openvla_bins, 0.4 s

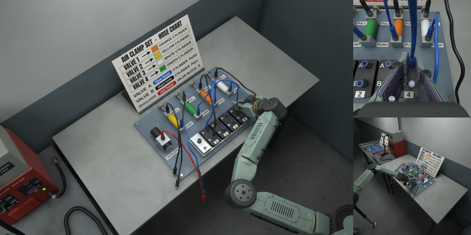R 277 -60 1496, -41 -11 91, 77 -57 27, 14. Base. Camera 2236, -5 -49 -87

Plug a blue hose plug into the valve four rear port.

128 131 134 128 128 128 1 128 128 128
